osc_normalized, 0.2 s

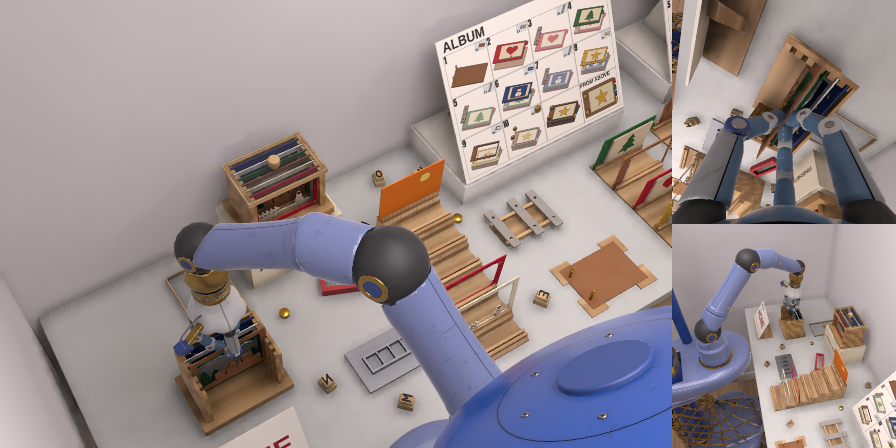R 511 171 155, -11 2 -99, 99 -11 -11, 0, tips 0 -8 146, 6 5 144, -6 5 144. Base. Camera -142 461 1424, 47 -37 -80, -63 -78 0

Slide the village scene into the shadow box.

[-0.005, 0.006, -0.029, 0.000, 0.000, 0.000, 1.00, 0.000, 0.000, 0.000, 0.000, 0.000, 0.000, 0.000, 0.000, 0.000, 0.000, 0.000, 0.000]
